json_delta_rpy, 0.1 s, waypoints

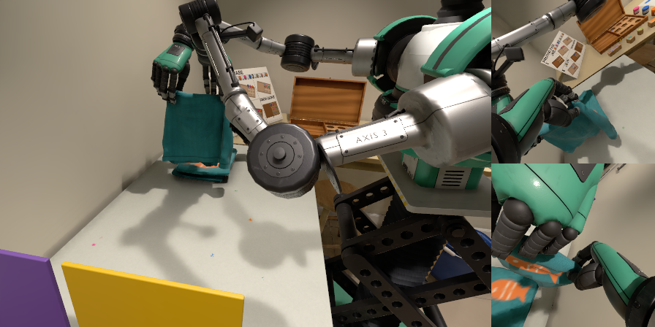R 639 -45 266, 17 -4 -99, 8 100 -3, 3, tips 16 42 122, 19 60 126, 4 58 125, -13 53 122, -28 55 109. L 503 -50 279, 1 -12 -99, -8 99 -12, 1, tips 17 -41 122, 26 -58 125, 5 -58 126, -13 -52 122, -28 -53 109. Base. Camera 307 592 438, 17 -87 -47, -98 -22 5

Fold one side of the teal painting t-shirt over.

{"right": {"position": {"x": 12.5, "y": -82.5, "z": -4.1}, "rotation": {"roll": -2.1, "pitch": -1.7, "yaw": -0.1}, "grip": 0.00, "thumb": {"thumb_x": 3.3, "thumb_y": 28.9, "thumb_z": -15.3}, "index": {"index_x": 0.6, "index_y": -21.0, "index_z": -8.4}, "middle": {"middle_x": 0.3, "middle_y": -8.5, "middle_z": -3.3}, "ring": {"ring_x": 0.0, "ring_y": -0.1, "ring_z": 0.0}, "little": {"little_x": -0.1, "little_y": 0.9, "little_z": 0.0}}, "left": {"position": {"x": 11.6, "y": -83.4, "z": -0.5}, "rotation": {"roll": -5.2, "pitch": -0.8, "yaw": 0.9}, "grip": 0.00, "thumb": {"thumb_x": 2.3, "thumb_y": -29.4, "thumb_z": -15.8}, "index": {"index_x": -5.8, "index_y": 18.2, "index_z": -8.7}, "middle": {"middle_x": -0.6, "middle_y": 10.9, "middle_z": -4.9}, "ring": {"ring_x": 0.4, "ring_y": 0.7, "ring_z": -1.1}, "little": {"little_x": 0.1, "little_y": -0.9, "little_z": 0.0}}, "base": {"forward": 0.3, "left": 0.0, "turn_left": 0.0}}
